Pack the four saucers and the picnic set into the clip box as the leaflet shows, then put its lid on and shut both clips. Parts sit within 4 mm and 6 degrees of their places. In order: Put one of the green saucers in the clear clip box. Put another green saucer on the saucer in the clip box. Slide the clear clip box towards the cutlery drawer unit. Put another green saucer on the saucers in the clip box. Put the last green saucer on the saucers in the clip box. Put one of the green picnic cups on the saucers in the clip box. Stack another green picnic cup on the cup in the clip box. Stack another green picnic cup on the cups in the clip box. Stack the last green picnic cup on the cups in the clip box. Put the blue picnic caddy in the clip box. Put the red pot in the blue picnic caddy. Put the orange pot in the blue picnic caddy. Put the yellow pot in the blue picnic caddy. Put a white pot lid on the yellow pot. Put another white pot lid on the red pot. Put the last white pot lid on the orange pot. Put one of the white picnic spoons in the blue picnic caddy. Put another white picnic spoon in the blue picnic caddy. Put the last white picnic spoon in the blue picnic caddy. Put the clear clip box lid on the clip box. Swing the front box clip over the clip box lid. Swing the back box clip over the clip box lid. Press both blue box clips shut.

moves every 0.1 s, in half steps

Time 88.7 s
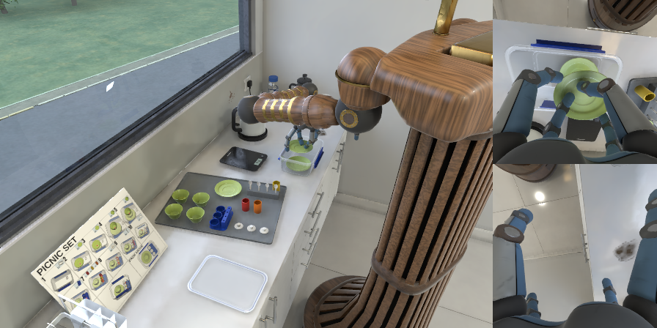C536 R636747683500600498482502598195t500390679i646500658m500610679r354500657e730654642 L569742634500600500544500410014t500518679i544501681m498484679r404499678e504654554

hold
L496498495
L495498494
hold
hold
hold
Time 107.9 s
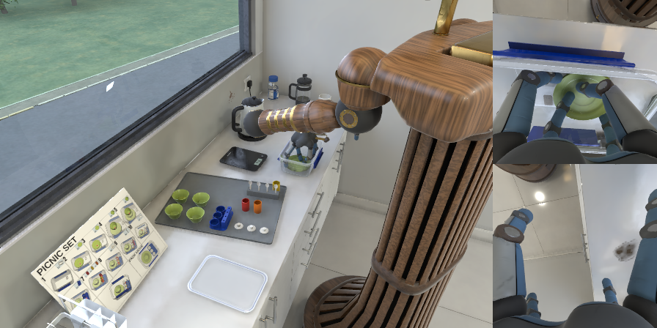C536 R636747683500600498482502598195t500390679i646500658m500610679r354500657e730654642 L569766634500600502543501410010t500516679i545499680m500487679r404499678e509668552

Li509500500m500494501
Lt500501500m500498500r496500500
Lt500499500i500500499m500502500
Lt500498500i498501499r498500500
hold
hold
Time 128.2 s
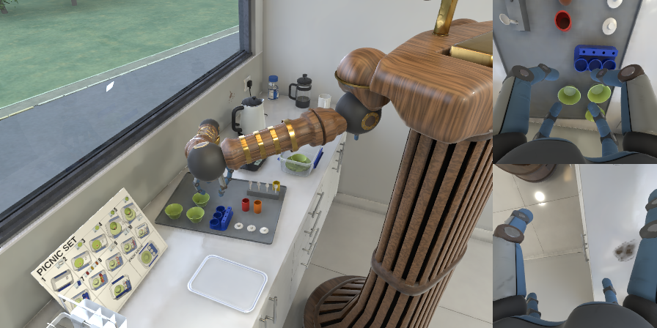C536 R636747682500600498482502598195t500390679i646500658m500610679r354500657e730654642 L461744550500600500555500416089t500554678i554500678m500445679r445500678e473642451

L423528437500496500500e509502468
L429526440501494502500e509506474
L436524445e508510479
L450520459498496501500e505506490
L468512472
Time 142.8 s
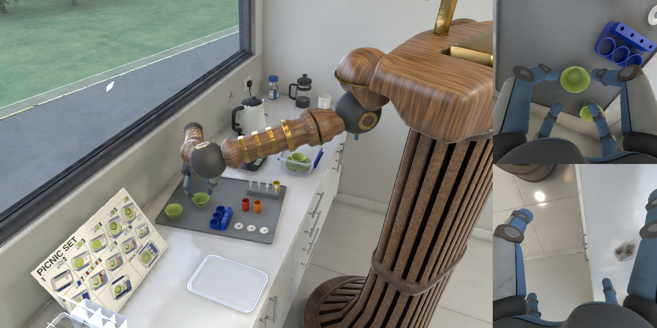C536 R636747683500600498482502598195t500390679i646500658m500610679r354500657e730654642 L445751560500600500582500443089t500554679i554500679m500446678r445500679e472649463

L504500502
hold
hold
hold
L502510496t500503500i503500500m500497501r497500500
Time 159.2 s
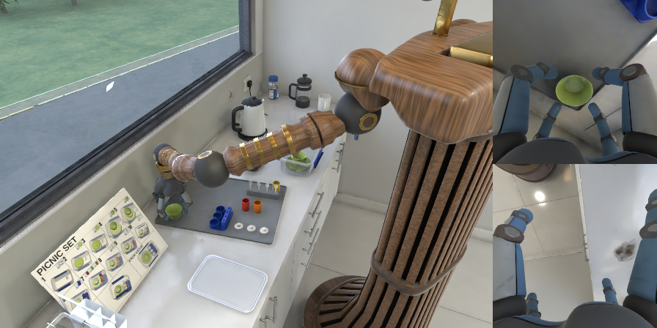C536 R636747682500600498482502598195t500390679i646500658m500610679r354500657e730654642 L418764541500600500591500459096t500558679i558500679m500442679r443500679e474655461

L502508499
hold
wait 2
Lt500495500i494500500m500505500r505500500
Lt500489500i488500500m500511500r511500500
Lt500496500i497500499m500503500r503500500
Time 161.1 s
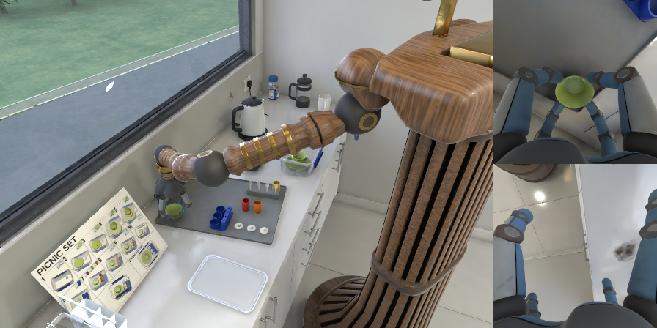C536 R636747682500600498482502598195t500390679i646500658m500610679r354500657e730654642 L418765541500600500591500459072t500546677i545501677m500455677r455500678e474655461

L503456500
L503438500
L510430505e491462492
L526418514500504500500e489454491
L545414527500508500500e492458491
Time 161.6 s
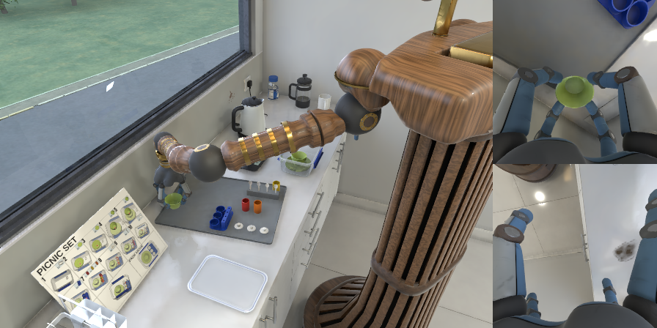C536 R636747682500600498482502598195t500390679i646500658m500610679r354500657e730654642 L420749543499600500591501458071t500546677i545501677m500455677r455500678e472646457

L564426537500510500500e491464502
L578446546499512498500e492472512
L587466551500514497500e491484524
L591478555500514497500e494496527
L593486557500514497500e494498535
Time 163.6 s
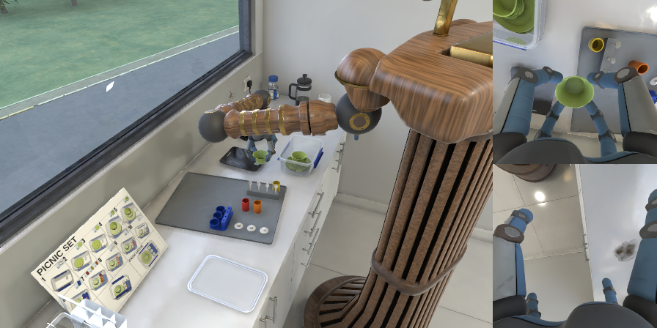C536 R636747683500600498482502598195t500390679i646500658m500610679r354500657e730654642 L517735602500600500558500418071t500546677i545501677m500455677r455500678e474645508

L592498553503514500500e533508589
L593498554503514500500e537510587
L592498553502516499500e543510588
L590500551502516499500e547508587
L592504550502514499500e553508587
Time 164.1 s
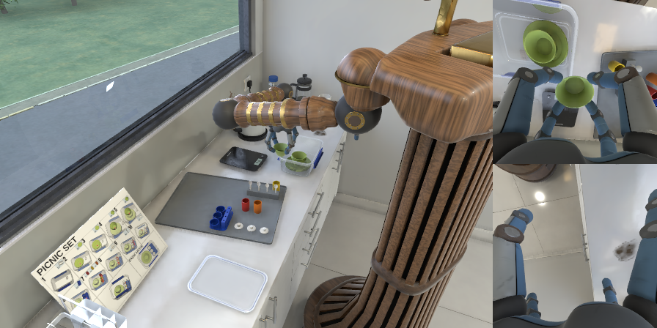C536 R636747683500600498482502598195t500390679i646500658m500610679r354500657e730654642 L542735617500600500545500411071t500546677i545501677m500455677r455500678e484646532

L590504551502514499500
L583504546502512499500
L570506540503512500500
L548506527503508500500e539502548
L529502515502504499500e525502529
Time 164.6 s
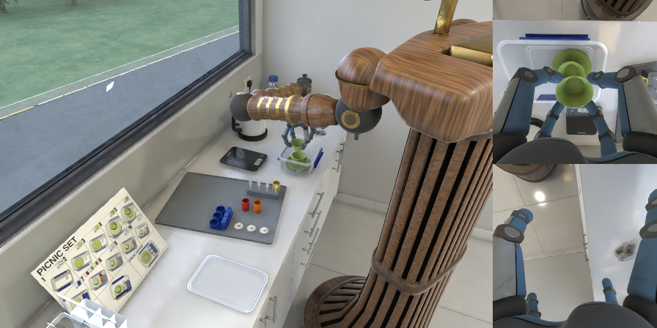C536 R636747683500600498482502598195t500390679i646500658m500610679r354500657e730654642 L562737630500600500536500407071t500545677i545501677m500455677r455500678e497648550

L512500505502502499500e513502515
L503498500e507502508
hold
hold
hold
hold
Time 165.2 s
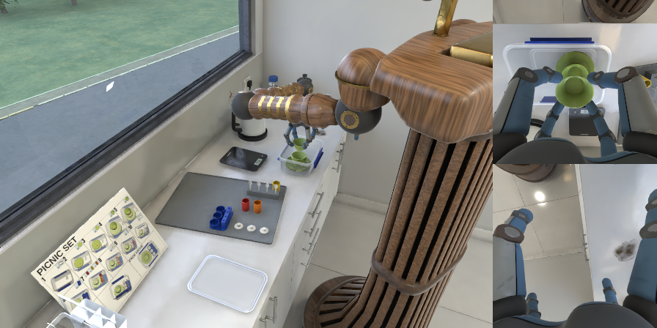C536 R636747683500600498482502598195t500390679i646500658m500610679r354500657e730654642 L564737631501600500535500406071t500545677i545501677m500455677r455500678e498648551

hold
L498498494
hold
L497500497t500493498i488498497m499510498
hold
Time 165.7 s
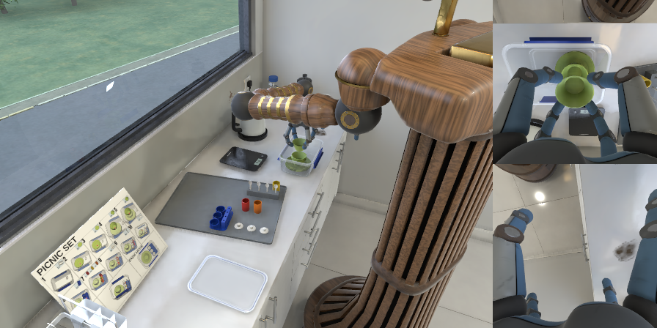C536 R636747683500600498482502598195t500390679i646500658m500610679r354500657e730654642 L564737631501600500535500406071t500545677i545500678m500454678r455500678e498648551

L500498497
L500500497
L500512497498500501500
L500528494
L500546494
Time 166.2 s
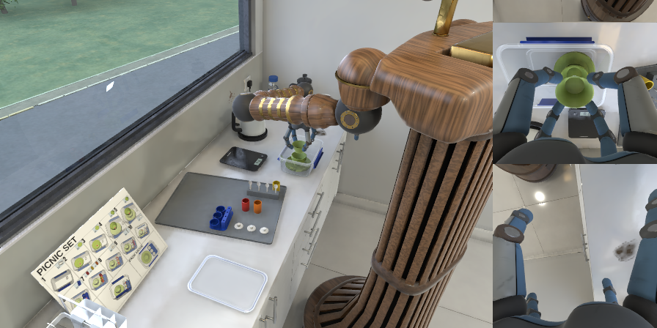C536 R636747683500600498482502598195t500390679i646500658m500610679r354500657e730654642 L564742631500600499535499406071t500545677i545500678m499454678r455500678e499650551

L502556496
L500550497e515524505
L500538497
L499526496
L499518496
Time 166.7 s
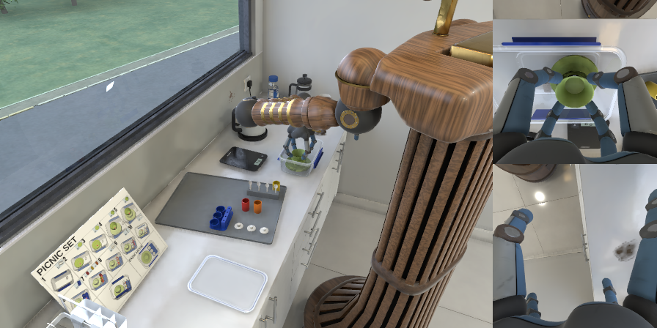C536 R636747683500600498482502598195t500390679i646500658m500610679r354500657e730654642 L564753631500600499535499406071t500545677i545500678m499454678r455500678e502656551

Li489500497m501511497r512499497
L500500497
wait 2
Lt500497499i494500498m500506498r506499498
Lt500499500i499500500m499500500r500501500
Lt500501500i501500500m500499500r499500500
Lt500502500i501500500m500499500r498500500
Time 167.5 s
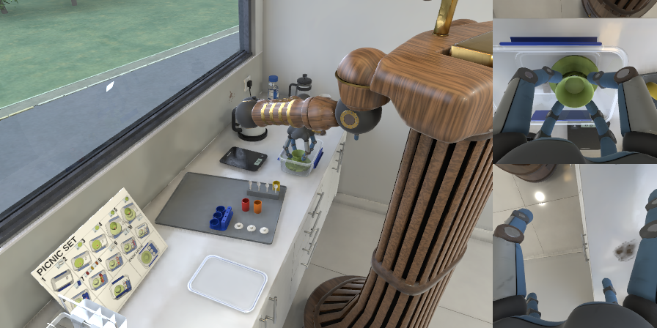C536 R636747683500600498482502598195t500390679i646500658m500610679r354500657e730654642 L564754631500600499535499406074t500546678i547500678m500452678r453500678e502657551

Lt500502500i502500500m500498500r498500500
Lt500503500i503500500m500497500r498500500
Lt500506500i506500500m500494500r494500500
Li506500500
Lt500504501r495500500
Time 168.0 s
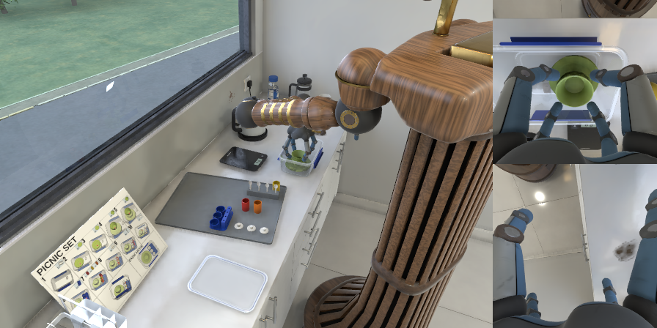C536 R636747683500600498482502598195t500390679i646500658m500610679r354500657e730654642 L564754631500600499535499406087t500553678i553500678m500447678r447500678e502657551

Lt500502501
L500490497
L500472497
L499448496e492470507
L498430494500502500500
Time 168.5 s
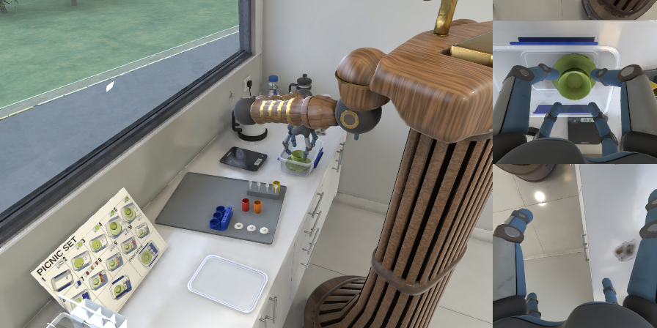C536 R636747683500600498482502598195t500390679i646500658m500610679r354500657e730654642 L564746631500600500535500406089t500554679i554500678m500446678r446500678e500654551

L484434482500510500500
L464460459500524500500
L448482444500534500500
L444492440499538498500e455480449
L444494440497538500500e458476449
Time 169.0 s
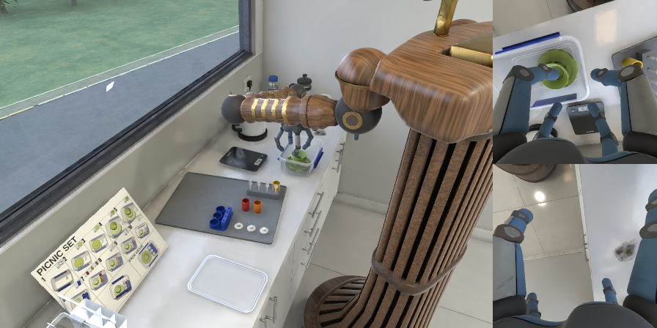C536 R636747683499600498482502598195t500390679i646500658m500610679r354500657e730654642 L553738619500600500508500400089t500554679i554500678m500446678r446500678e490647540

L447494440498536501500e461480446
L447494440500536500500e463484442
L446494441500536500500e464478444
L444494440497536500500
L446496438497538500500
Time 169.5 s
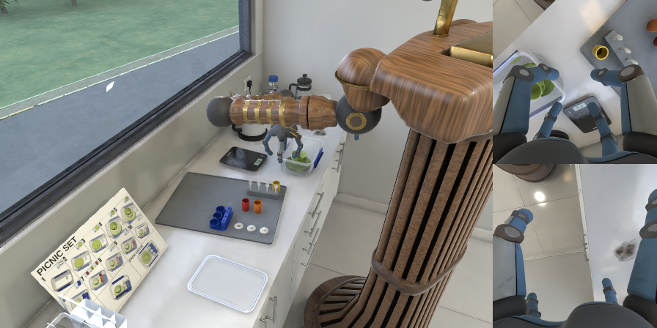C536 R636747683499600498482502598195t500390679i646500658m500610679r354500657e730654642 L538737603500600500473500404089t500554679i554500678m500446678r446500678e479641524

L446496441500538500500
L447498440500536500500e474474440
L447498440500536500500
L447498440500536500500
L446500441497536500500
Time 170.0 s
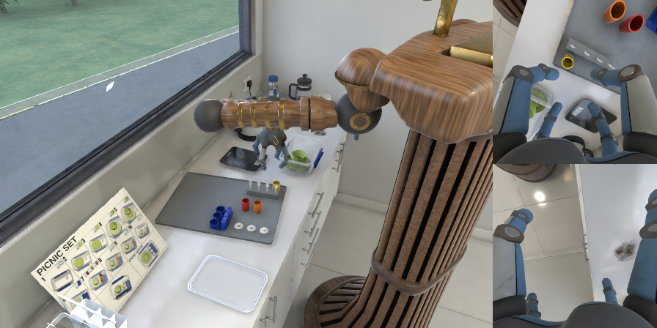C536 R636747683499600498482502598195t500390679i646500658m500610679r354500657e730654642 L523737587500600501441501419089t500554679i554500678m500446678r446500678e471634505

L446500441497536500500e484474439
L446500441500536500500e487470440
L444500440500536500500
L446502438500536500500
L446504441500536500500
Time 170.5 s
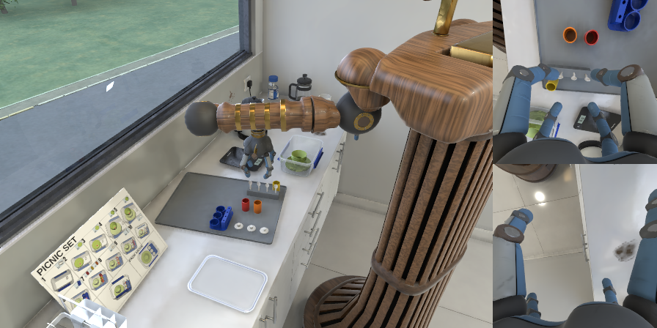C536 R636747683499600498482502598195t500390679i646500658m500610679r354500657e730654642 L509737572500600501417501444089t500554679i554500678m500446678r446500678e468627486

L447508443500536500500e496474445
L447510443500538500500
L447514440498538501500
L447524440498536501500
L447530440500536500500
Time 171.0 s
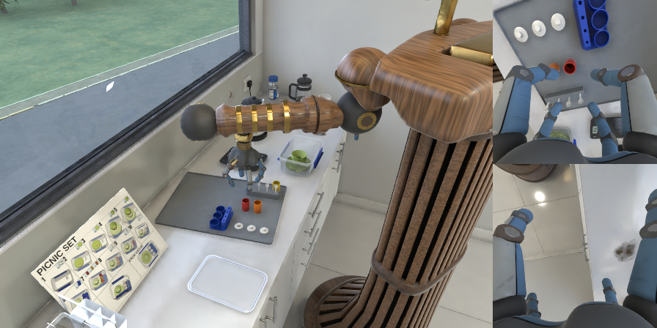C536 R636747683500600498482502598195t500390679i646500658m500610679r354500657e730654642 L494742556501600500403501477089t500554679i554500678m500446678r446500678e467622470

L447532440500536500500e504496454
L447534440501536502500e505492461
L448534441501536502500
L451530444500534500500
L455528449500532500500
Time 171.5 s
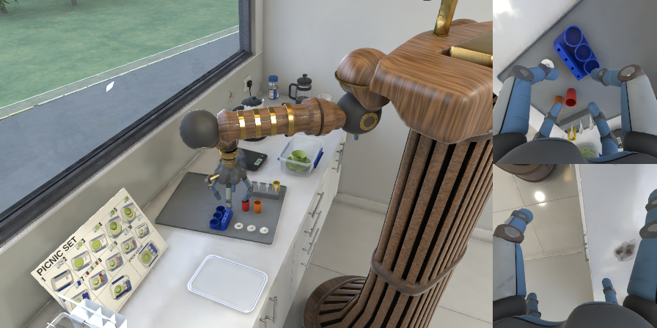C536 R636747683500600498482502598195t500390679i646500658m500610679r354500657e730654642 L480752541501600500401501511089t500554679i554500678m500446678r446500678e469620457

L464524459501526502500
L478514474501516502500
L488506486498508501500
hold
L500498497
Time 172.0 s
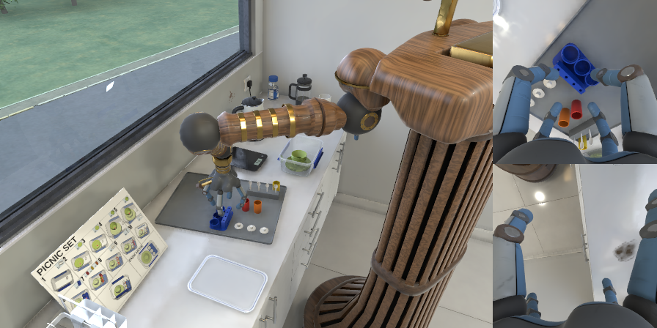C536 R636747683500600498482502598195t500390679i646500658m500610679r354500657e730654642 L475755536501600500402501522089t500554679i554500678m500446678r446500678e470620453

hold
hold
hold
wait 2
L504500502
hold
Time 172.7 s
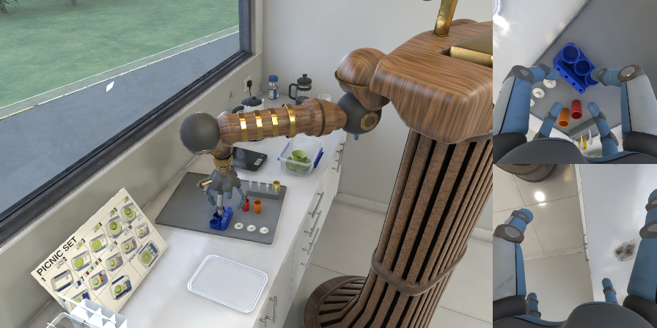C536 R636747683500600498482502598195t500390679i646500658m500610679r354500657e730654642 L475755536500600500402500521089t500554679i554500678m500446678r446500678e470620453

hold
hold
Lt500497502i497500501m500493501r503500501
hold
Lt500496502m500493501
Lt500496502i497500501m500493501r503500501
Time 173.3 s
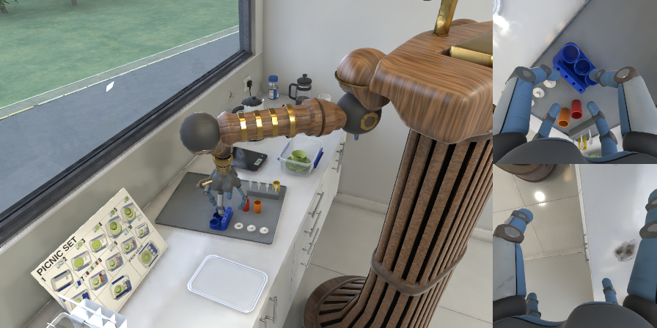C536 R636747683500600498482502598195t500390679i646500658m500610679r354500657e730654642 L475755536500600500402500521092t500551681i552500679m500439679r448500679e470620454

Lm500493501r503500501
Lt500496501i497500501m500493500
Lt500496501i497500501m500495500r503500501
Lt500496501m500495500r503500501
Lt500496501i497500501m500495500
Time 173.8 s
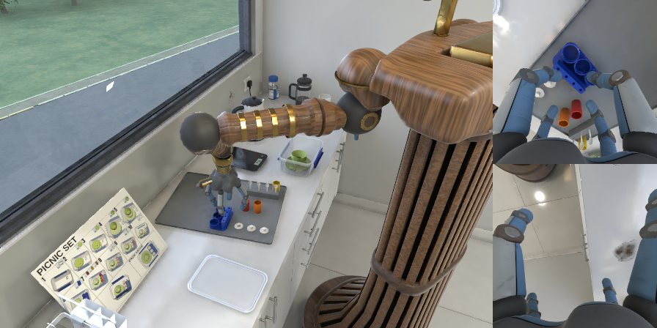C536 R636747683500600498482502598195t500390679i646500658m500610679r354500657e730654642 L475755536500600500402500521095t500545683i548500681m500430680r452500681e470620454

Lt500496501i497500501m500495500r503500501
Lt500495500m500496499r503500501
Lt500494500i497500501m500496499
Lt500493499i497500501m500496499r503500501
Lt500493499r503500501
